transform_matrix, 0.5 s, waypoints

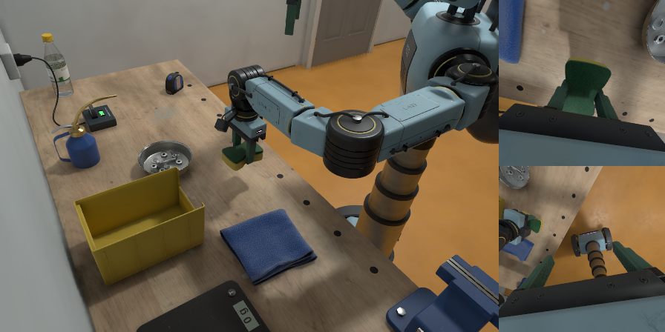R 419 48 1253, 0 0 -100, 0 -100 0, 110. L 485 275 977, 1 -1 -100, 77 -64 2, 46. Camera 330 1015 1582, 14 -75 -65, -97 -22 5
right matrix: 1.000 0.000 0.000 0.419 0.000 -1.000 0.001 0.048 0.000 -0.001 -1.000 1.253; gripper: 0.110
left matrix: 0.642 0.766 0.012 0.485 0.766 -0.642 -0.015 0.275 -0.004 0.019 -1.000 0.977; gripper: 0.046

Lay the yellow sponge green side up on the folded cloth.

right matrix: 1.000 0.000 0.000 0.419 0.000 -1.000 0.000 0.048 0.000 0.000 -1.000 1.253
left matrix: 0.681 0.732 0.010 0.421 0.732 -0.681 -0.011 0.386 -0.001 0.015 -1.000 0.977; gripper: 0.044
